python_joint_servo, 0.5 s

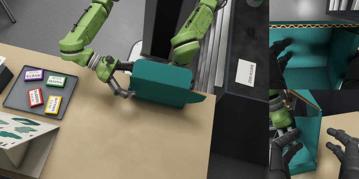R joints 7 3 57 31 106 -110 40, 582 -18 132, 11 93 -34, 99 -14 -6, 59, tips 19 -39 147, 18 36 146, -18 36 146, -18 -35 146. L joints -13 -23 77 48 38 -121 -37, 488 123 21, 8 5 -100, 0 100 5, 98, tips 18 57 147, 18 -57 146, -18 -61 147, -18 58 146. Torso joints 703. Base. Camera 965 71 841, -45 -11 -88, -27 96 2
right.servo_j([0.115, 0.050, 0.994, 0.549, 1.844, -1.923, 0.707])
right.gripper.move(0.059)
right.move_thumb(0.019, -0.039, 0.147)
right.move_index(0.018, 0.036, 0.146)
right.move_middle(-0.018, 0.036, 0.146)
right.move_ring(-0.018, -0.035, 0.146)
left.servo_j([-0.220, -0.400, 1.338, 0.838, 0.660, -2.114, -0.638])
left.gripper.move(0.098)
left.move_thumb(0.018, 0.057, 0.147)
left.move_index(0.018, -0.057, 0.146)
left.move_middle(-0.018, -0.061, 0.147)
left.move_ring(-0.018, 0.058, 0.146)
torso.move(0.703)
base.move(0.000, 0.000, 0.000)

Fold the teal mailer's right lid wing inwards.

right.servo_j([0.094, 0.047, 0.992, 0.559, 1.825, -1.891, 0.696])
right.gripper.move(0.043)
right.move_thumb(0.019, -0.039, 0.146)
right.move_index(0.018, 0.019, 0.147)
right.move_middle(-0.018, 0.019, 0.146)
right.move_ring(-0.018, -0.023, 0.146)
left.servo_j([-0.233, -0.397, 1.322, 0.838, 0.629, -2.101, -0.632])
left.gripper.move(0.095)
left.move_thumb(0.018, 0.056, 0.147)
left.move_index(0.018, -0.054, 0.147)
left.move_ring(-0.018, 0.057, 0.146)
